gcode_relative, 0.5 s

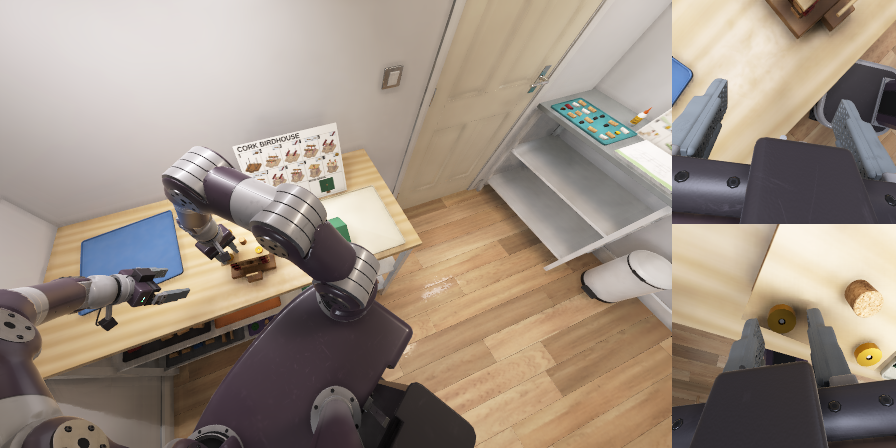R 476 -98 146, 0 -1 -100, 0 -100 1, 40. L 491 62 209, 2 -48 -88, -100 -4 0, 94. Base. Head -52 59. Camera -15 -54 891, 32 -41 -85, -79 -61 0

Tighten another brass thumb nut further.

T1 G91 G1 X1.1 Y2.4 Z-15.8 A0.2 B-0.1 C4.0 S20.9
